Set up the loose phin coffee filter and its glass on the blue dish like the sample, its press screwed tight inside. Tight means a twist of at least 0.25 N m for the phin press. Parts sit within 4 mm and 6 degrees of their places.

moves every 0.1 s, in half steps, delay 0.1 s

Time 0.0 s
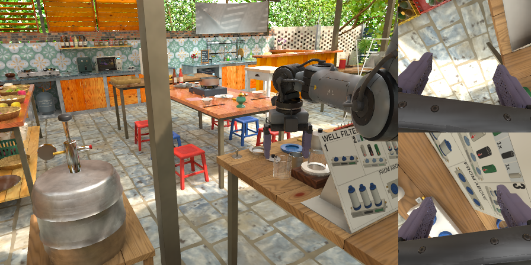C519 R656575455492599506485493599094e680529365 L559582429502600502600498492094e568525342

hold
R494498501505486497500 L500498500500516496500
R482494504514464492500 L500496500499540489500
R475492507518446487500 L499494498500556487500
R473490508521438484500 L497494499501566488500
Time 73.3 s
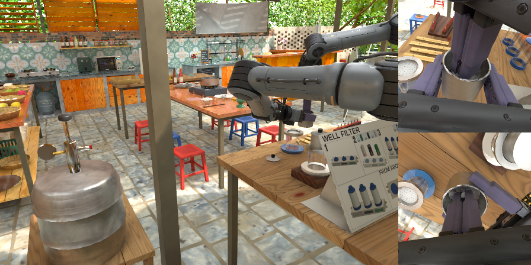C519 R612582536500600500473500404009e678497505 L615583538584526547549500413060e533529439

hold
R498496501500492500500
R500480500500450500500
R500468500500406500500e494458478
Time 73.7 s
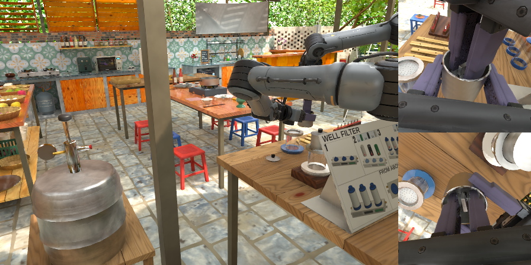C519 R612582536500600500475500403018e678497505 L615583538584526547549500413060e533529439

R500476500500386500500e492458477
R500492500500384500500e493468481
R500500500500384500500e494474483
R500500500500384500500
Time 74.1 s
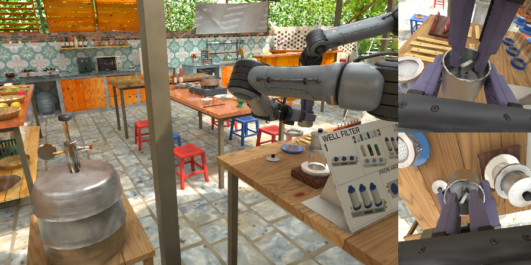C519 R612577536500600499552500414018e676489501 L615583538584526547549500413060e533529439

R500500500501382502500
R500500500501382502500
R500500500500384500500e497494495
R500500500500384500500e501504502
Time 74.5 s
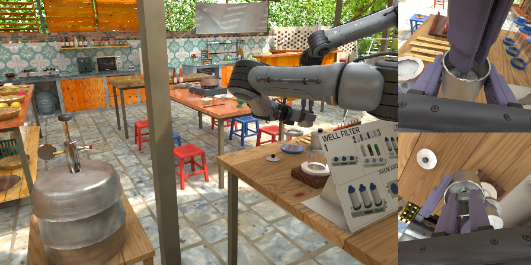C519 R612578536500600500599500488018e675483497 L615583538584526547549500413060e533529439

R500500500500384500500e503502501
R500502500500384500500e503506505
R500518500500384500500e506524517
R500530500500390500482e507538525
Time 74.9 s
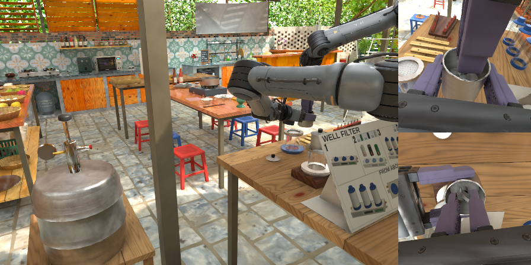C519 R612578536500600500572500569018e675484497 L615583538584526547549500413060e533529439

R500522500500432500500e506528517
R501506502500478500500
hold
hold
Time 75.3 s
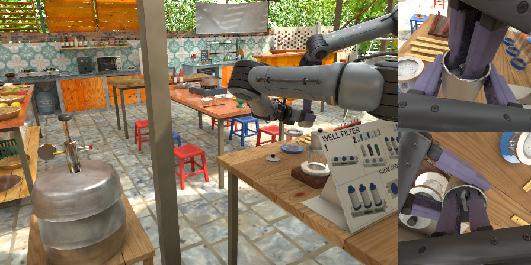C519 R612582536500600500528500596018e676490501 L615583538584526547549500413060e533529439

hold
R500502500
hold
hold
R500502500500550500500
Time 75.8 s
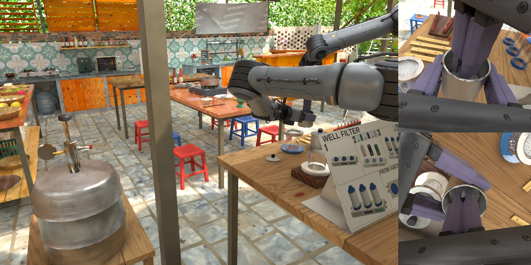C519 R612582536500600500528500596005e676490501 L615583538584526547549500413060e533529439

R500502500500600500500
R500502500500616500500
R500502500500616500500
R500502500500618500500e504518509
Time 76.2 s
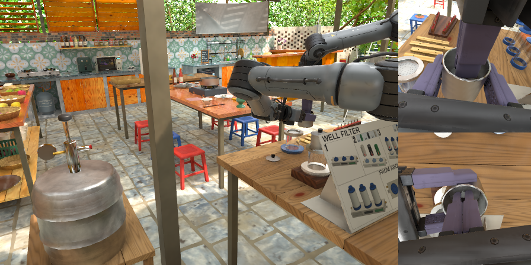C519 R612582536500600500583500555005e677494503 L615583538584526547549500413060e533529439

R500502500500618500500e502508504
R500502500500618500500e501502502
R501502502500618500500e498498501
R501502502499616498500e498504501
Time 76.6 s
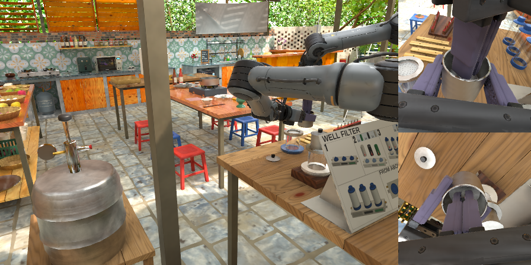C519 R612582536500600500595500469005e678497505 L615583538584526547549500413060e533529439

R500502500499616498500e497502499
R500502500500618500500e497498499
R500502500501618497500e499500498
R502502499499616498500e498504501
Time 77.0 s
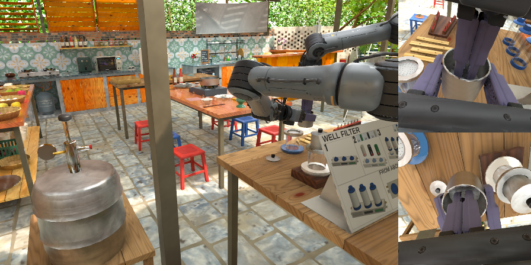C519 R612582536500600500535500406005e678496505 L615583538584526547549500413060e533529439

R502502499499608498514e499498498
R500502500500568500513
R500502500500524500500
hold
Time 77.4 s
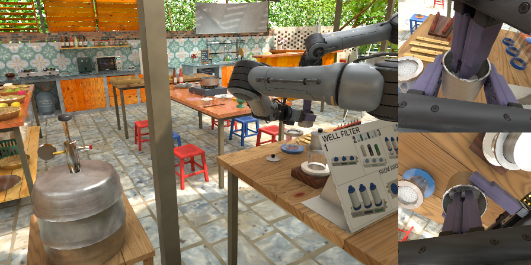C519 R612582536499600500473500404009e678496505 L615583538584526547549500413060e533529439

hold
hold
R500496500500492500500
R500482500500450500500e497474488
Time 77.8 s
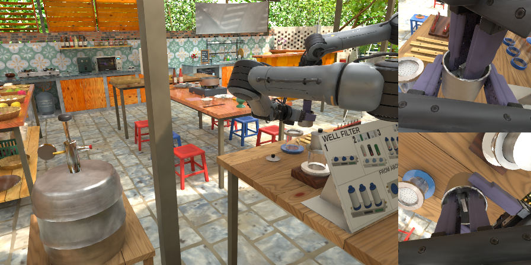C519 R612582536500600500473500404018e678497505 L615583538584526547549500413060e533529439

R500468500500406500500e493458479
R500474500500388500500e492460477
R500492500500382500500e493468481
R500500500501382502500e494472483
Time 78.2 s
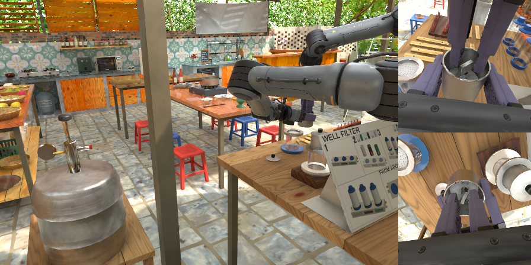C519 R612578536500600499542499409018e677490501 L615583538584526547549500413060e533529439

R498500501501384502500
R500500500500384500500
R500498500500384500500e497490493
R500500500501384502500e503500501
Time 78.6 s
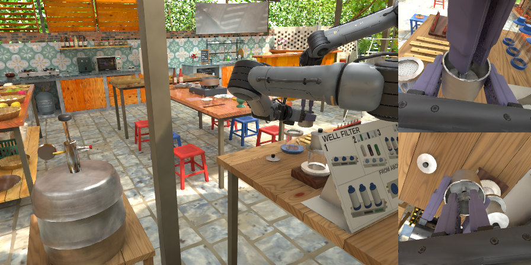C519 R612578536500600499597500476018e675484497 L615583538584526547549500413060e533529439

R501500502501382502500e503500501
R500500500500382500500e499498498
R500502500500384500500e499504503
R500518500500384500500e505522515
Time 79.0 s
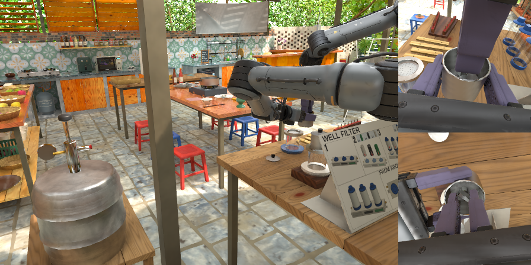C519 R612578536500600500579500561018e675484497 L615583538584526547549500413060e533529439

R500530500500392500482e506536523
R500522500500432500500e503526516
R500508500500476500500
hold
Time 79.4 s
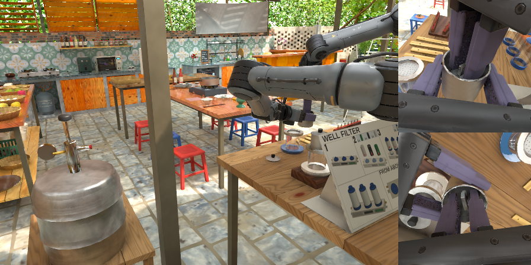C519 R612582536500600500528500596018e676489500 L615583538584526547549500413060e533529439

hold
hold
hold
hold
R500500500500508500500
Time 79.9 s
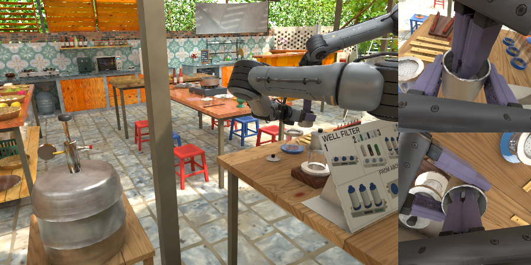C519 R612582536500600500527500596005e676489501 L615583538584526547549500413060e533529439

R500500500500550500500
R500502500500594500500
R500502500500614500500
R500502500500616500500
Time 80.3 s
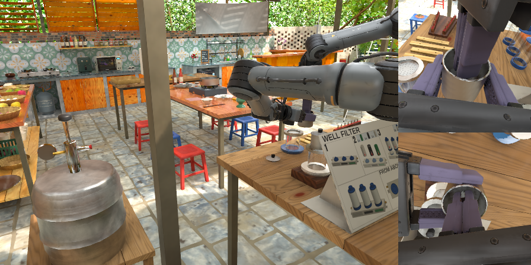C519 R612582536500600500569500572005e676492502 L615583538584526547549500413060e533529439

R500502500500616500500e505522511
R501502502500618500500e503510505
R501500502500618500500e500498500
R501500502499618498500e500500500
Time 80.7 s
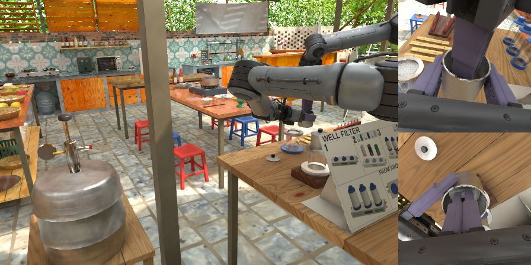C519 R612582536500600499600500491005e678497505 L615583538584526547549500413060e533529439

R500502500499618498500e498504501
R500502500502616499500e500500500
R500502500502616499500e497500499
R500500500499618498500e497502499
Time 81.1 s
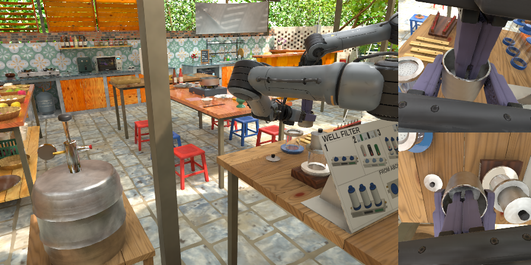C519 R612582536500600500556500417005e678497505 L615583538584526547549500413060e533529439

R500500500499618498500e497500499
R500500500500610500514e500500500
R502502499500568500513
hold
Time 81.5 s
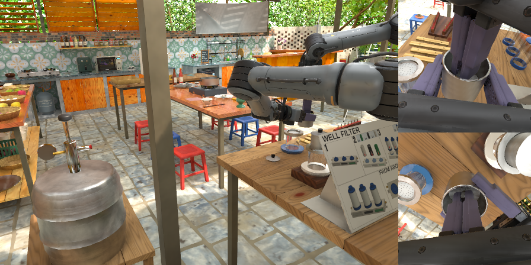C519 R612582536499600500477500403005e678497505 L615583538584526547549500413060e533529439

hold
R498500501500500500500
hold
hold
hold
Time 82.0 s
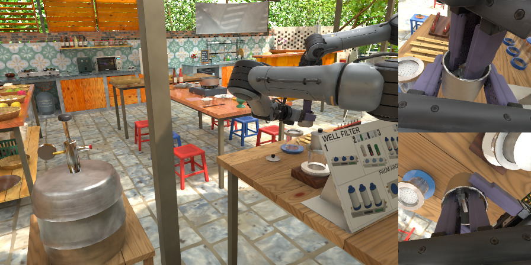C519 R612583536500600500473500404018e678497505 L615583538584526547549500413060e533529439

R500480500500450500500
R500466500500400500500e493456479
R500474500500384500500e492456477
R500492500500384500500e493468481
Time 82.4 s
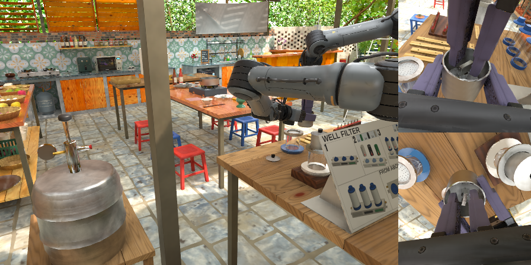C519 R612578536500600500521500402018e677493503 L615583538584526547549500413060e533529439

R500500500500384500500e493472481
R500500500500384500500
R500500500500382500500
R500500500501382502500e497482488
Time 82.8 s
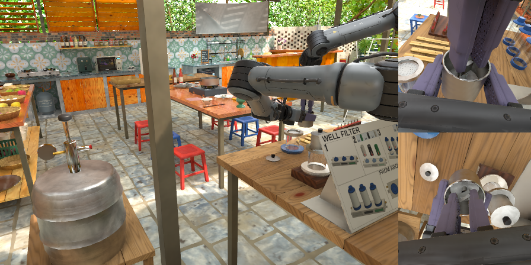C519 R612578536500600500589499455018e675486498 L615583538584526547549500413060e533529439

R500500500501384502500e501494497
R500500500500384500500e500500500
R500500500500384500500e500500500
R500502500500384500500e501502502
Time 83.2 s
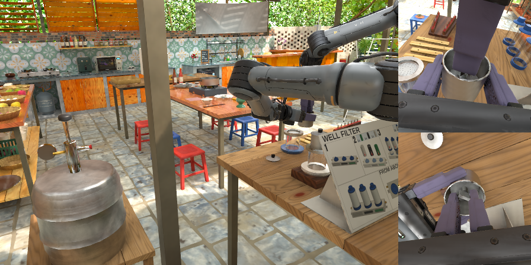C519 R612578536500600500591500542018e675484497 L615583538584526547549500413060e533529439

R500518500500384500500e504520514
R500530500500392500482e506536523
R500522500500432500500e506526517
hold
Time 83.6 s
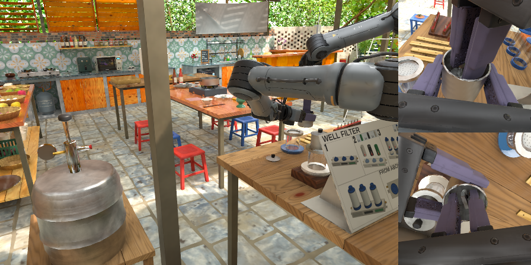C519 R612582536500600500532500595018e675488500 L615583538584526547549500413060e533529439

hold
R500500500
R500500500500500500500
R500500500500508500500
R500500500500550500500
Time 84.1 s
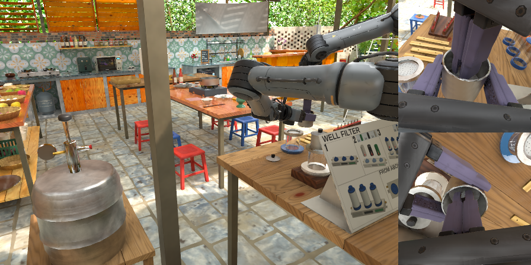C519 R612582536500600500527500596005e676489500 L615583538584526547549500413060e533529439

R500502500500594500500
R500502500500614500500
R500502500500616500500
R500502500500616500500
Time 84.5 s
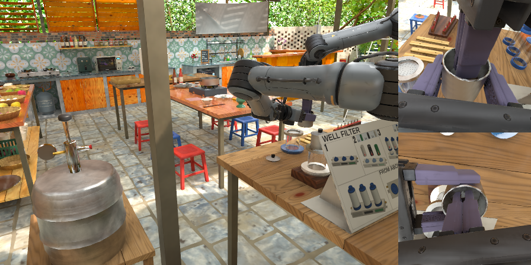C519 R612582536500600500577500564005e677493503 L615583538584526547549500413060e533529439

R500502500500618500500e503512505
R500502500500618500500e497500499
R500500500500616500500e500500500
R500500500500616500500e500500500
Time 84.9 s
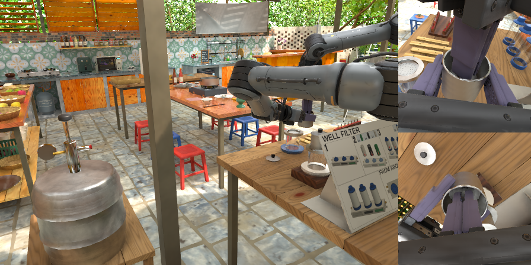C519 R612583536500600500598500480005e678497505 L615583538584526547549500413060e533529439

R501500502499618498500e499498498
R500502500499618498500e500502500
R500502500500618500500e501502502
R502502499500618500500e500498500
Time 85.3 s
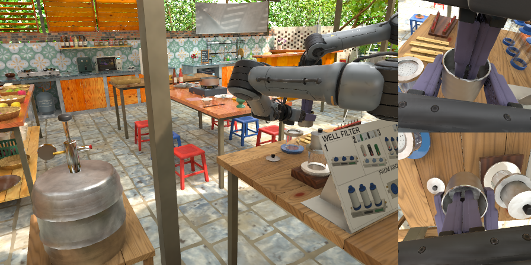C519 R612582536500600500546500411005e678497505 L615583538584526547549500413060e533529439

R500500500499608498514
R500500500499566498513
R500502500500524500500e500500500
hold
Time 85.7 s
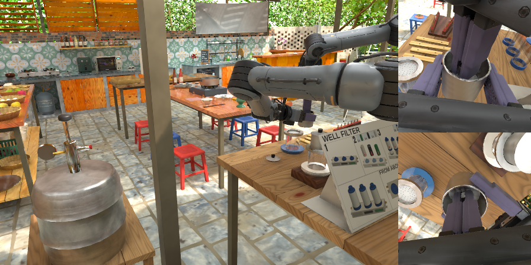C519 R612582536500600500474500403005e678498505 L615583538584526547549500413060e533529439

hold
hold
R498496501500490500500
R500480500500450500500e496472486
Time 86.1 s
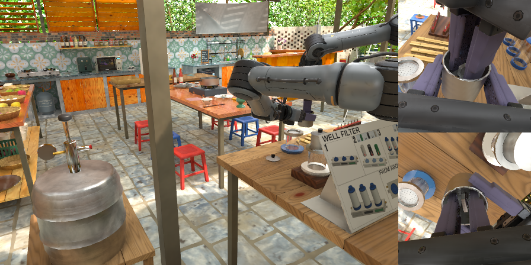C519 R612583536500600500472500404018e678497505 L615583538584526547549500413060e533529439

R500466500500406500500e494454478
R500476500500386500500e494458478
R500492500500384500500e493468481
R500500500500384500500e493472481
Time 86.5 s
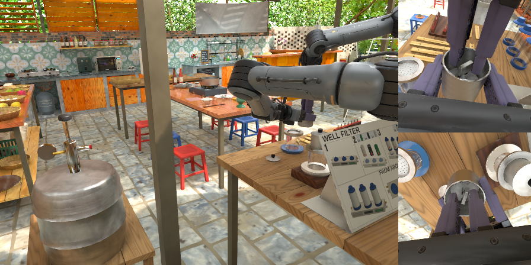C519 R612578536500600500532500405018e677490501 L615583538584526547549500413060e533529439

R500500500501382502500
R500500500500382500500
R500500500500384500500e496488491
R500500500500384500500e502498499
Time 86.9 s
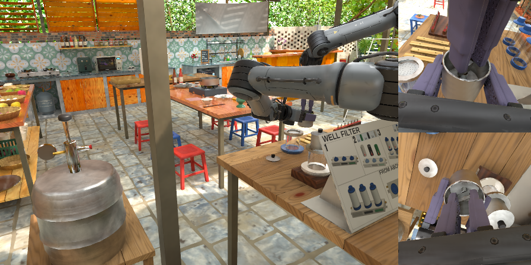C519 R612578536500600500594500466018e675484497 L615583538584526547549500413060e533529439

R500500500500384500500e503502501
R500500500500384500500e502500499
R500502500498382501500e502500499
R500516500498382501500e502514510
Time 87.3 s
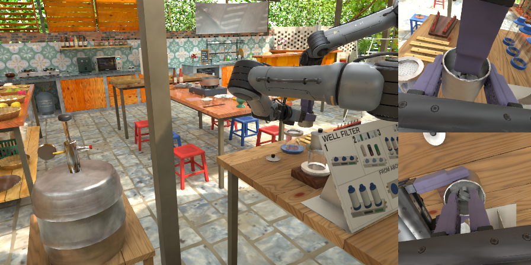C519 R612578536500600500586500552018e675484497 L615583538584526547549500413060e533529439

R500530500501392502482e506532522
R500524500501434502500e506526517
R500508500500478500500e501510506
R500500500500496500500
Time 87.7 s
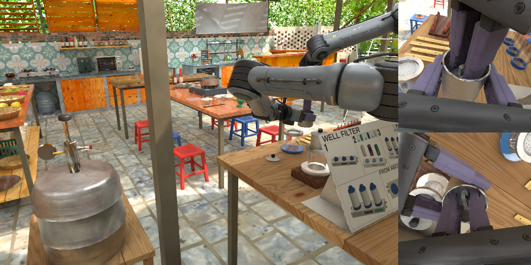C519 R612582536500600500529500596018e676489500 L615583538584526547549500413060e533529439

hold
hold
hold
R498498501
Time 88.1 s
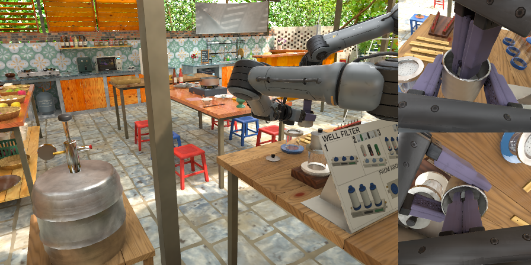C519 R612583536500600500527500596005e676489500 L615583538584526547549500413060e533529439

hold
hold
hold
R500500500500550500500e508526516
R500502500500600500500
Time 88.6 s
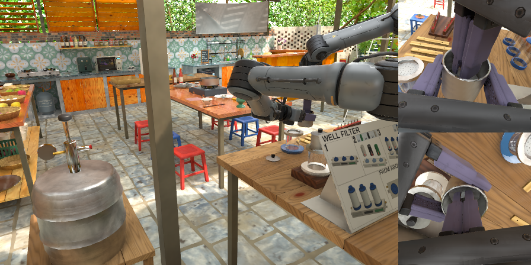C519 R612582536500600500527500596005e676489500 L614583538584526547549500413060e533529439

R500502500500618500500e508528516
R501500502500618500500
R500502500500616500500
R500502500500616500500e500508504
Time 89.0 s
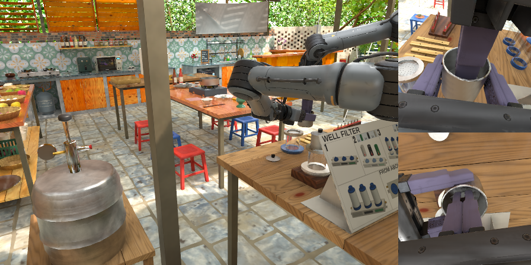C519 R612582536500600500589500545005e677495504 L615583538584526547549500413060e533529439

R501500502499618498500e497498497
R501500502499618498500e497498497
R500500500500618500500e500498500
R500500500500618500500e500500500
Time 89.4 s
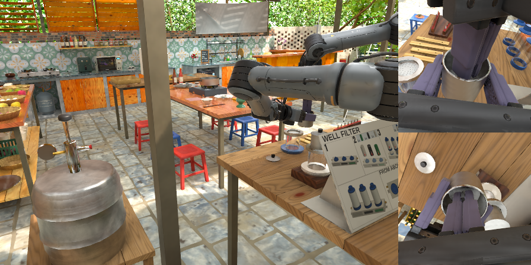C519 R612583536500600499591500459005e677497505 L615583538584526547549500413060e533529439

R500500500500616500500e498502501
R500500500499616498500e497500499
R501500502499618498500e497500499
R503502501500610500514e501502502
